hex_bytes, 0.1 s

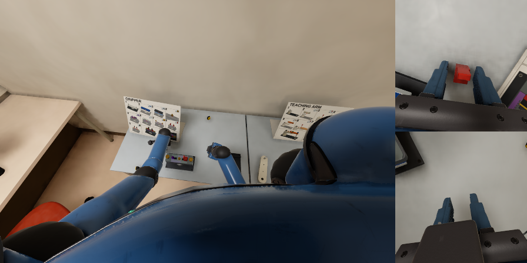R 86 822 329, -17 88 43, 34 -36 87, 31. L -258 923 381, -26 97 -3, -10 0 99, 44. Base. Head -16 60. Camera 948, 0 87 50, 100 0 0

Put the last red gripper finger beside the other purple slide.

800800800800800800AB3800800800800800800F58800800800800800
